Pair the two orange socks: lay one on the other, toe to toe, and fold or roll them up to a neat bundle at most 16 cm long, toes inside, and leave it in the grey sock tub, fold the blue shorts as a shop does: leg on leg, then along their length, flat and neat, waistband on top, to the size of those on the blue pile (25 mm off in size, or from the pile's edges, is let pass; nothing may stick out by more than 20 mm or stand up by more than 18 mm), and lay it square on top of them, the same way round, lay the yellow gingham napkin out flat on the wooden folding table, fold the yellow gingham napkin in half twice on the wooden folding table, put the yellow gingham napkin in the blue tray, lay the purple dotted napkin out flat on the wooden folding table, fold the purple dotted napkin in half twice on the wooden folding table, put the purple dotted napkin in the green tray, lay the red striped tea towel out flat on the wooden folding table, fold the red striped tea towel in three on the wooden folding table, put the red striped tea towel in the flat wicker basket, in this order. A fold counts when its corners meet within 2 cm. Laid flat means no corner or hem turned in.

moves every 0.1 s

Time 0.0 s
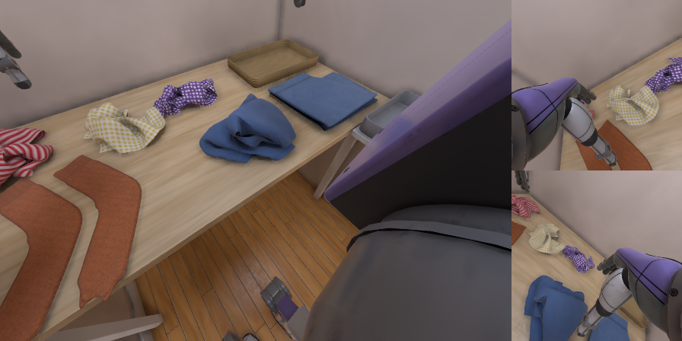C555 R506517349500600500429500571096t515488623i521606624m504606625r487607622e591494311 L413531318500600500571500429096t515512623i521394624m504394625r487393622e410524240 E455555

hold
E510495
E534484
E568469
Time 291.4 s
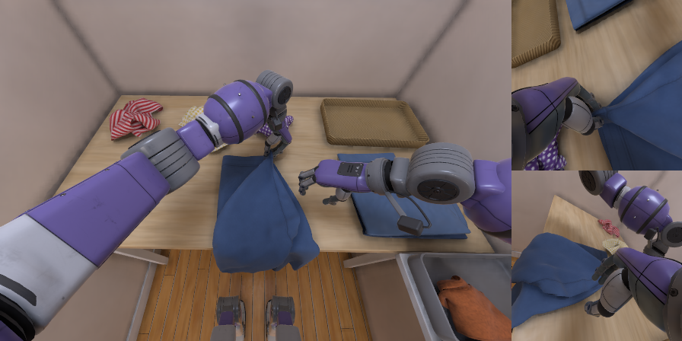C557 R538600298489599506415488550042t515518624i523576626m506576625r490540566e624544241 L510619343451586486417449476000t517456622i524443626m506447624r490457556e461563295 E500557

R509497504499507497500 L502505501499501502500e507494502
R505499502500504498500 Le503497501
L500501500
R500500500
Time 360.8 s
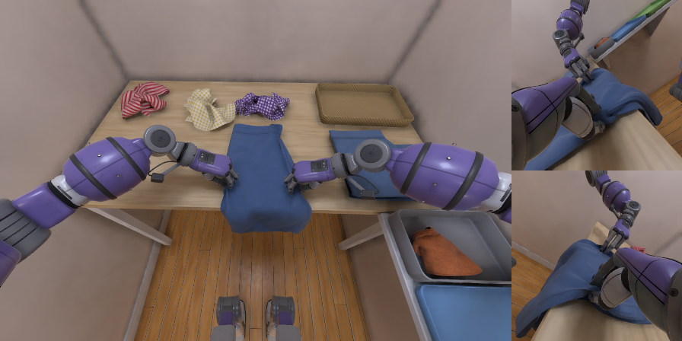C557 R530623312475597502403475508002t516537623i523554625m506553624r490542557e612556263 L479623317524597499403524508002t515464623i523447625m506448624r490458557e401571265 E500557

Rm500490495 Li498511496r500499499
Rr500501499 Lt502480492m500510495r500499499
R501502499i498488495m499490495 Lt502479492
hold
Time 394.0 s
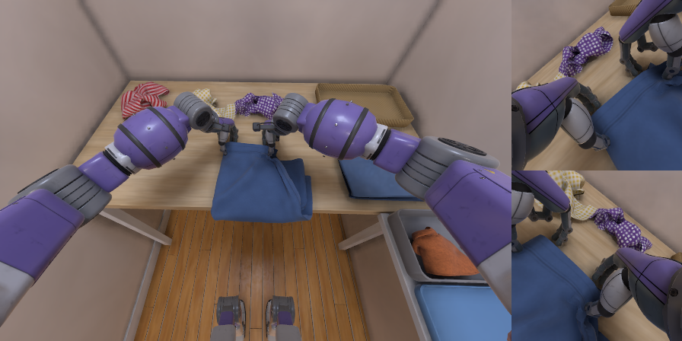C557 R512623354495599484486515598044t515517624i524576626m506576625r490540566e577563291 L477623356505599486468488406056t515489624i524418625m506419625r490460566e420572281 E500557

R501502497499500500500t500508500i500491500m500493501 L499502498498500501500t500490500i500508500m500508500
R501502495498500500500t500512500i500488500m500489500 L499503496t500488500i500512500m500512500
R501502494497500499500t500511500i500487500m500488500 L498503494497500501500t500489500i500512500m500512500
R500502494497500499500t500511500i500494500m500489500e501497502 L498502494497500501500t500490500i500512500m500511500
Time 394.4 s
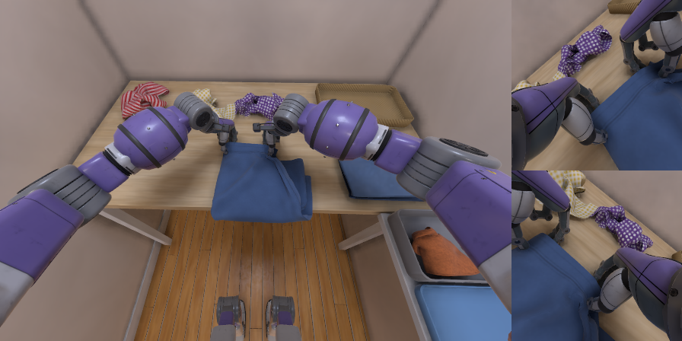C557 R512623352496598482486517598022t515528624i524564626m506565625r490540566e577563291 L476623354504599484468486406033t515477624i524430626m506430625r490460566e419572281 E500557

R500502494497500500500t500504500i500494500m500495500 L498502495497500501500t500491500i500512500m500511501
R501502494497500500500t500504500m500496500 L498502496497500501500t500490500i500506500m500504501
Rt501507498i499495499m500496499 L498502497t500496500i500505499m500504500
Rt502519494i498490496m499490496r500500497 Lt500496500m500503500
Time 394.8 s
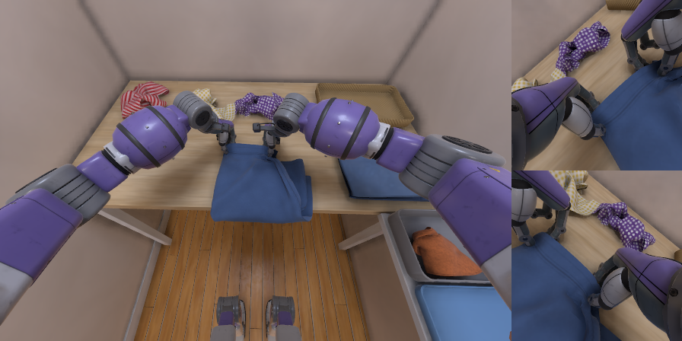C557 R512623350496598479486520597012t515533625i524560626m507559625r490540566e578562291 L476623353503598481468483407015t515468625i524439626m506439625r490460566e419571281 E500557

Rt502525491i497487495m499488495 Lt501493498i499506499m500504499
Rt502518494i498491497m499492497r500500497 L499501499t502481494i498511497m500508497r500499498
Rt501513495i499494498m500495498r500500497 Lt503473489i497515495m499512494r500500497
R501502500t501510497i500495499m500496499 Lt502481493i498511496m500509496r500500497
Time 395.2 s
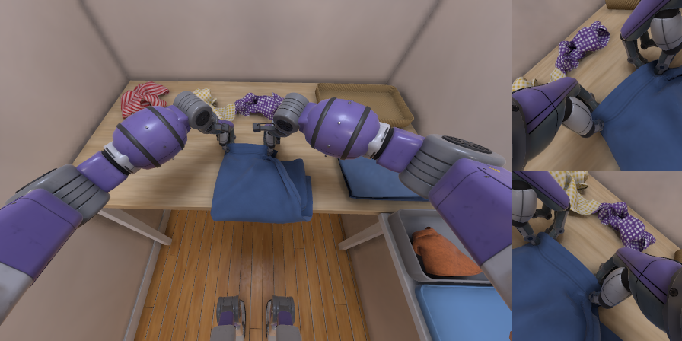C557 R512623350496598479486520597004t515537624i523556625m506555624r490540562e578562291 L476623353503598481468483407000t516459622i523444625m506445624r490459564e419571281 E500557

Rt501513495i499494498m500494498r500500497 Lt501486494m500507497r500500497
R501501500t502520492i498490497m499491496r500501497 L499500500t501485494i498510496m500507497r500500497
Rt502521491i498490496 L499499500i498511496m499508496r500500497
R501500500t502521492r500501498 Lr500499497
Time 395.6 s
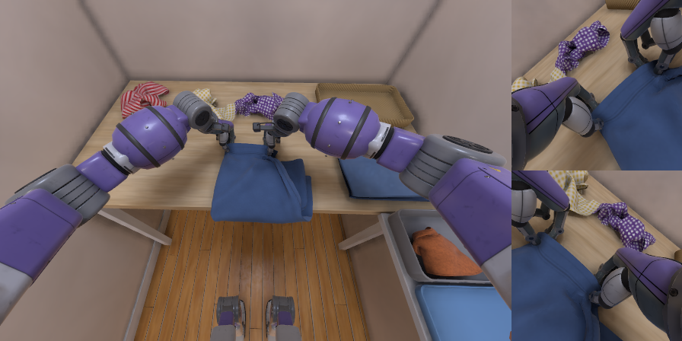C557 R512623350496598479486520597003t515537624i523555625m506555624r490541558e578561291 L476623352503598481468483407000t516458622i523444625m506445624r490460560e419571281 E500557

Ri499490496m500491496r500501498 L500499500r500499497
Lt502484493i498511496m500508497
Rr500501499 Lr500499498
Rt502521491 Li498511496
